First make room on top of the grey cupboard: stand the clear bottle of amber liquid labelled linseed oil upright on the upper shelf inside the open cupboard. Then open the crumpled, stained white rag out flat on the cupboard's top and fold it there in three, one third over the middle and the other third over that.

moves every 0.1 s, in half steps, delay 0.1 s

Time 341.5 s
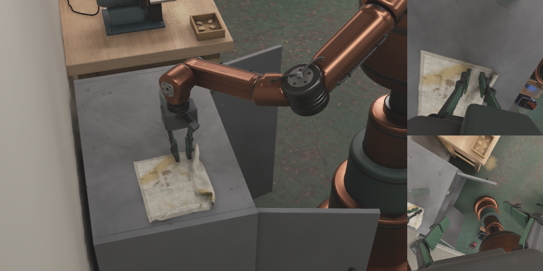C542 R543713702500600500553500585138e606665759 L478814584501600501596499528026e558729549

L514506504501500498514
L514508504501500498500
L514506504501500498509
L514508504
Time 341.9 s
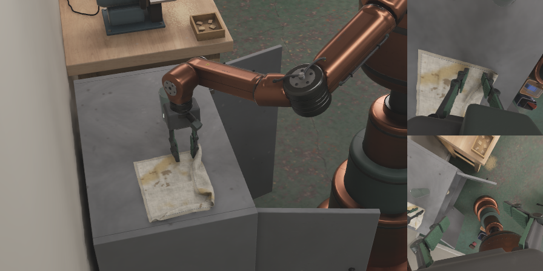C542 R543713702500600500553500585138e606665759 L480814585501600501596499529047e559729547

L514506504501500498508
L514508504
L512506503501500498509
L512508503
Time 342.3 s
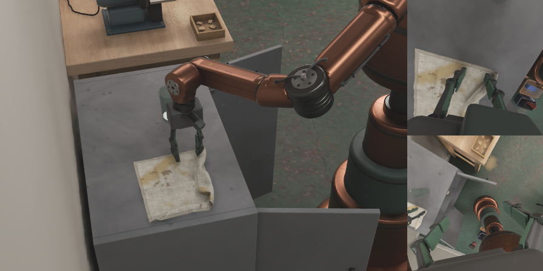C542 R543713702500600500553500585138e606665759 L482814585501600501596499529062e560729546

L512506503499500497507
L514506504
L512506503501500498507
L512508503501500498500
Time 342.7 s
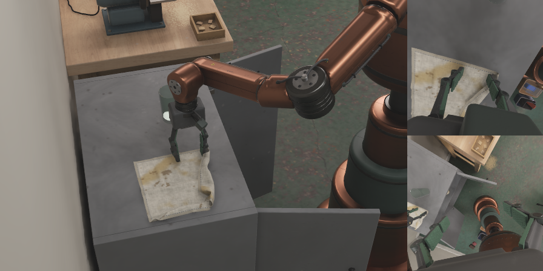C542 R543713702500600500553500585138e606665759 L484814586501600501596499529076e561729545

L512506503501500498507
L512508503
L511506505501500498506
L511508505
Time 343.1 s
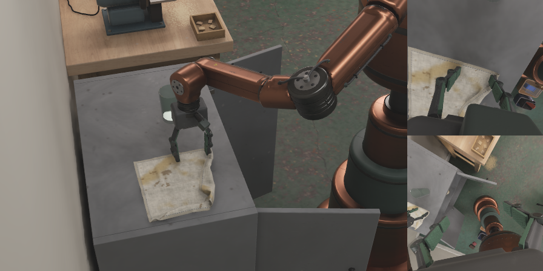C542 R543713702500600500553500585138e606665759 L485815586501600501596499529089e562729545

L510506504501500498505
L512508503
L510506504501500498505
L511508505
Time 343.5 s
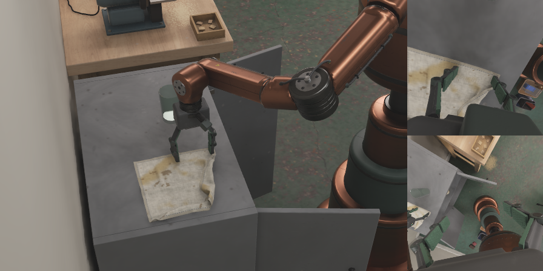C542 R543713702500600500553500585138e606665759 L487815587501600501596499529101e563729544

L510506504498500499505
L511506502
L508506503501500498504
L510506504501500498500
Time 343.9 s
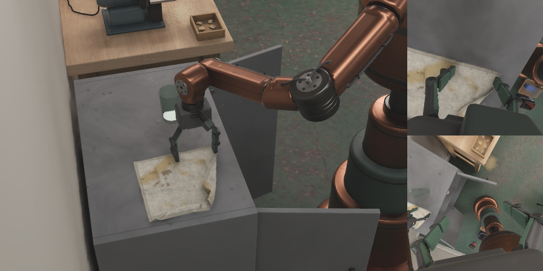C542 R543713702500600500553500585138e606665759 L488816587501600500596499529112e563729543

L508504503501500498504
L510506504
L508504503501500498504
L510506504
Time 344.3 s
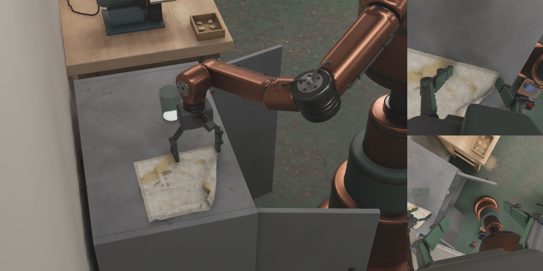C542 R543713702500600500553500585138e606665759 L489817587501600501596498529121e564729543

L508504503500500500503
L508506503
L506504502500500500503
L506506502
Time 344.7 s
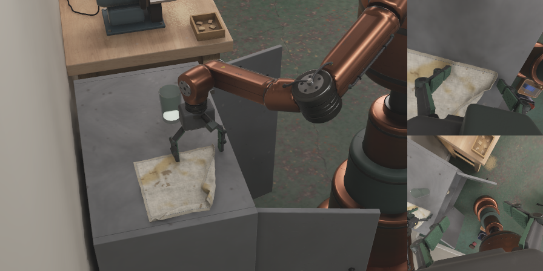C542 R543713702500600500553500585138e606665759 L490818588501600501596499529129e565730543

L506504502501500498503
L506506502
L506504502500500500503
hold
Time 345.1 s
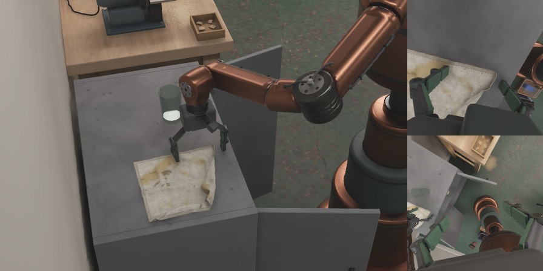C542 R543713702500600500553500585138e606665759 L491819588501600501596499529136e565730543

hold
hold
L502502501
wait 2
L502494501
L502486501
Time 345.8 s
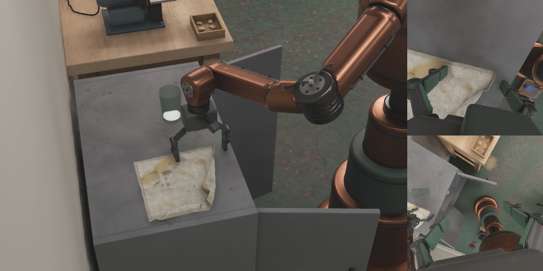C542 R543713702500600500553500585138e606665759 L492819588501600501596499529136e565730542

L500472500
L500460500501500498460
L500448500501500498460
L498444499500502500460
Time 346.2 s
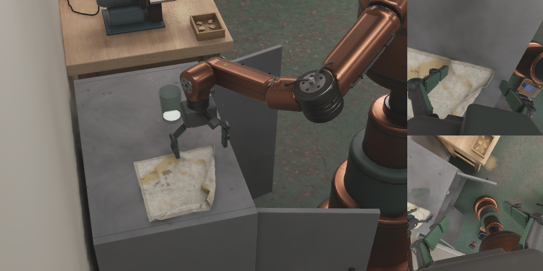C542 R543713702500600500553500585138e606665759 L492813588502600501596498529127e565727541

L495446490500506500460
L490452475498512499460
L484460462499514497460
L481468452499512497460
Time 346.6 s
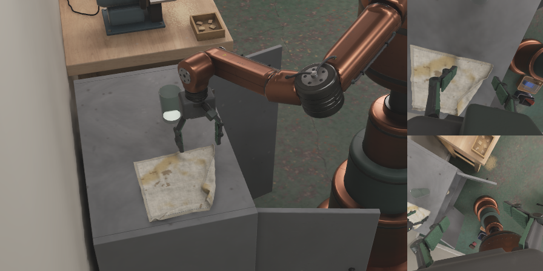C542 R543713702500600500553500585138e606665759 L490803583502600501597498522086e565721539

L480476449501510498460
L479478444500510500460
L480482445500510500460
L480486442500508500460
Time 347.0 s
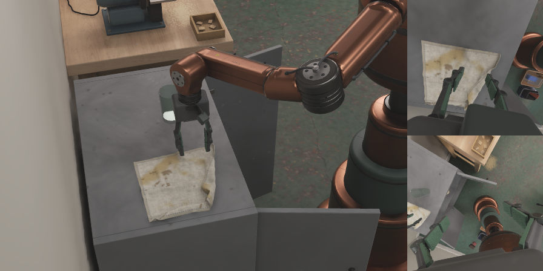C542 R543713702500600500553500585138e606665759 L486800575503600501599497517054e565717537

L480488442500508500466
L480490442500508500500
L483492444500510500500
L486494444
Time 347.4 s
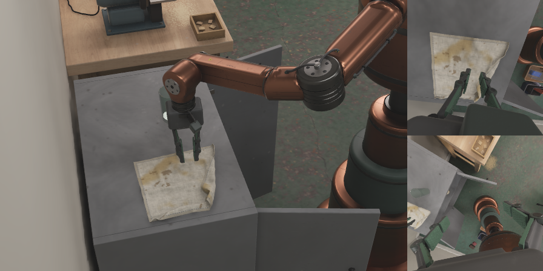C542 R543713702500600500553500585138e606665759 L483798565503600501599497512019e565714536

L490496441497506501500
L496500438497502501500
L502504440
L507506440
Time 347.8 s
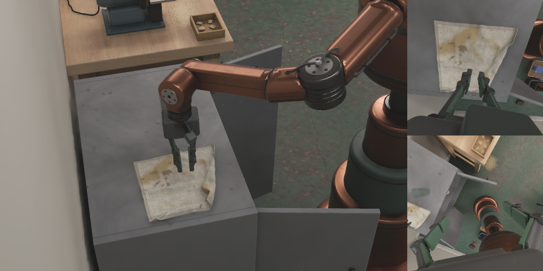C542 R543713702500600500553500585138e606665759 L482799554503600500599497510020e565713535

L511508441
L513508442
L513510446
L513510454
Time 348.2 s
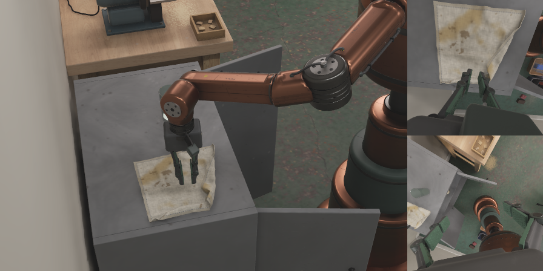C542 R543713702500600500553500585138e606665759 L484800544503600500599497510020e568712533

L512510463
L510506473
hold
hold
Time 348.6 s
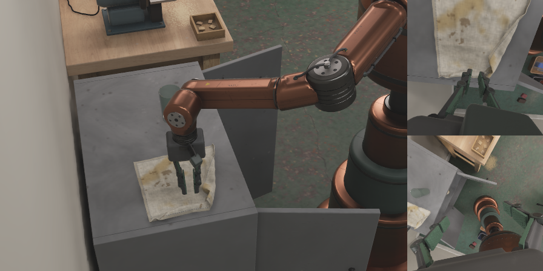C542 R543713702500600500553500585138e606665759 L485802538503600500599497510020e570711532

hold
hold
L502502504500504500500
L505504508500508500500
L507510511500512500500
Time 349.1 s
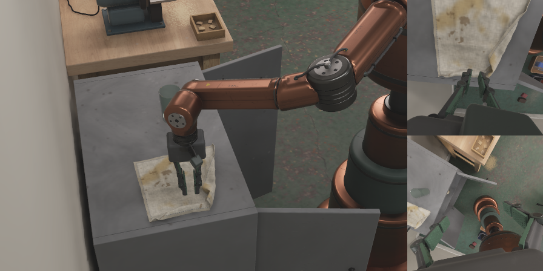C542 R543713702500600500553500585138e606665759 L485802539503600500600497508020e570711532

L509514515500516500500
L510520518501522503500
L509524520501526503500
L508530514499526502500
